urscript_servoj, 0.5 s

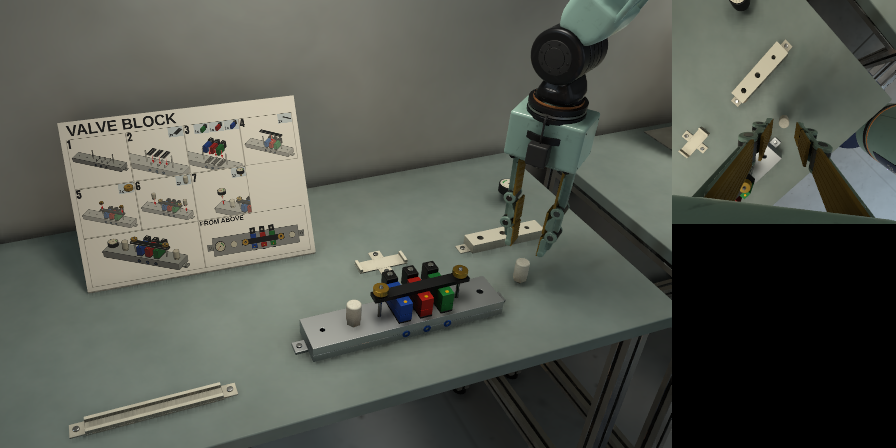R joints 63 20 133 0 26 -99, 269 -460 106, 0 0 -100, -59 81 0, 45. Torso joints 24. Camera 928 338 823, -28 -76 -58, -94 34 1
servoj([1.0932, 0.3551, 2.3242, 0.0066, 0.4617, -1.7272])
rq_move(190)
set_torso([0.024])

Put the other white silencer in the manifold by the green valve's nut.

servoj([1.0930, 0.3770, 2.3349, 0.0065, 0.4284, -1.7262])
